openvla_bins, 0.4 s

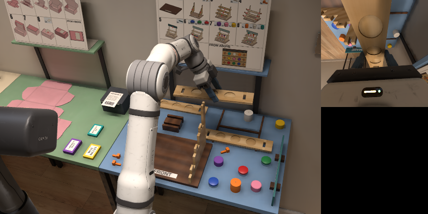R 213 -52 1286, 54 71 45, 29 -66 70, 58. Base. Camera 1090, -11 -75 -66

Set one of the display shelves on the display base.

73 151 93 129 136 135 111 128 128 128
